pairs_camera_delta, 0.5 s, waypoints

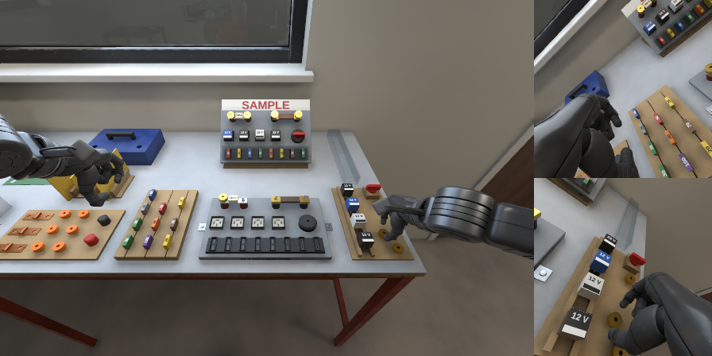R 298 126 553, -1 73 68, 17 -67 72, 19, tips 15 23 125, 15 71 125, 6 43 74, -10 40 66, -21 40 59. L -332 29 478, 0 73 68, -1 68 -73, 19, tips 17 -23 107, 17 -71 108, 6 -43 74, -10 -40 66, -21 -39 60. Base. Head 0 40. Camera 511, 0 -73 -68

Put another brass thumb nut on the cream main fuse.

R: position x=+1 y=+12 z=+12 rotation rx=+0.1 ry=+0.0 rz=+0.0 grip=-1 thumb thumb_x=+0 thumb_y=+0 thumb_z=+0 index index_x=+0 index_y=+0 index_z=+0 middle middle_x=+0 middle_y=+0 middle_z=+0 ring ring_x=+0 ring_y=+0 ring_z=+0 little little_x=+0 little_y=+0 little_z=+0 | L: position x=+0 y=+0 z=+0 rotation rx=-0.1 ry=+0.0 rz=+0.0 grip=-1 thumb thumb_x=+0 thumb_y=+0 thumb_z=+0 index index_x=+0 index_y=+1 index_z=+0 middle middle_x=+0 middle_y=+0 middle_z=-1 ring ring_x=+0 ring_y=+0 ring_z=+0 little little_x=+0 little_y=+0 little_z=+0 | base forward=+0 left=+0 turn_left=+0.0
